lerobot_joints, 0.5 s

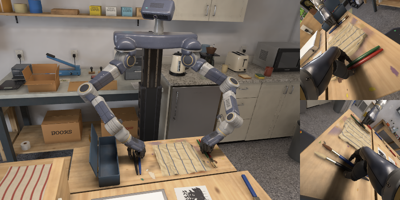R joints 55 59 -94 72 98 -64 -77, 476 -192 16, 0 0 -100, 7 100 0, 26, tips 15 18 125, 16 74 125, 6 44 73, -10 40 65, -22 39 59. L joints 49 63 -96 64 106 -66 -86, 491 199 15, 0 0 -100, 3 100 0, 13, tips 15 -27 125, 15 -65 125, 7 -45 63, -10 -43 56, -22 -42 51. Torso joints 671. Base. Camera 1336 -342 777, -87 21 -44, 21 98 5
{"right_j1.pos": 54.7, "right_j2.pos": 58.6, "right_j3.pos": -94.2, "right_j4.pos": 71.8, "right_j5.pos": 98.0, "right_j6.pos": -64.3, "right_j7.pos": -77.4, "right_grip.pos": 27, "right_thumb_x.pos": 15.4, "right_thumb_y.pos": 17.9, "right_thumb_z.pos": 124.6, "right_index_x.pos": 15.8, "right_index_y.pos": 73.9, "right_index_z.pos": 125.5, "right_middle_x.pos": 6.2, "right_middle_y.pos": 43.5, "right_middle_z.pos": 73.3, "right_ring_x.pos": -10.0, "right_ring_y.pos": 40.1, "right_ring_z.pos": 65.4, "right_little_x.pos": -21.6, "right_little_y.pos": 39.1, "right_little_z.pos": 59.0, "left_j1.pos": 49.2, "left_j2.pos": 62.6, "left_j3.pos": -95.7, "left_j4.pos": 63.9, "left_j5.pos": 105.7, "left_j6.pos": -66.4, "left_j7.pos": -86.0, "left_grip.pos": 14, "left_thumb_x.pos": 15.0, "left_thumb_y.pos": -27.0, "left_thumb_z.pos": 124.6, "left_index_x.pos": 15.0, "left_index_y.pos": -65.3, "left_index_z.pos": 125.4, "left_middle_x.pos": 6.9, "left_middle_y.pos": -44.9, "left_middle_z.pos": 63.0, "left_ring_x.pos": -9.9, "left_ring_y.pos": -42.7, "left_ring_z.pos": 55.9, "left_little_x.pos": -22.0, "left_little_y.pos": -41.8, "left_little_z.pos": 50.8, "t1.pos": 671.0, "forward.pos": 0.0, "left.pos": 0.0, "turn_left.pos": 0.0}

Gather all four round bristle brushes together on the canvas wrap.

{"right_j1.pos": 54.7, "right_j2.pos": 58.5, "right_j3.pos": -94.2, "right_j4.pos": 71.7, "right_j5.pos": 97.9, "right_j6.pos": -64.2, "right_j7.pos": -77.5, "right_grip.pos": 20, "right_thumb_x.pos": 15.1, "right_thumb_y.pos": 21.2, "right_thumb_z.pos": 124.4, "right_index_x.pos": 15.4, "right_index_y.pos": 71.5, "right_index_z.pos": 125.2, "right_middle_x.pos": 6.3, "right_middle_y.pos": 43.4, "right_middle_z.pos": 74.9, "right_ring_x.pos": -10.0, "right_ring_y.pos": 40.6, "right_ring_z.pos": 66.3, "right_little_x.pos": -21.1, "right_little_y.pos": 38.8, "right_little_z.pos": 59.2, "left_j1.pos": 49.2, "left_j2.pos": 62.6, "left_j3.pos": -95.6, "left_j4.pos": 63.9, "left_j5.pos": 105.7, "left_j6.pos": -66.3, "left_j7.pos": -86.0, "left_grip.pos": 0, "left_thumb_x.pos": 16.3, "left_thumb_y.pos": -39.8, "left_thumb_z.pos": 121.6, "left_index_x.pos": 17.3, "left_index_y.pos": -52.6, "left_index_z.pos": 122.6, "left_middle_x.pos": 6.8, "left_middle_y.pos": -45.0, "left_middle_z.pos": 63.0, "left_ring_x.pos": -10.0, "left_ring_y.pos": -42.9, "left_ring_z.pos": 55.6, "left_little_x.pos": -21.6, "left_little_y.pos": -41.7, "left_little_z.pos": 50.9, "t1.pos": 670.9, "forward.pos": 0.0, "left.pos": 0.1, "turn_left.pos": 0.0}
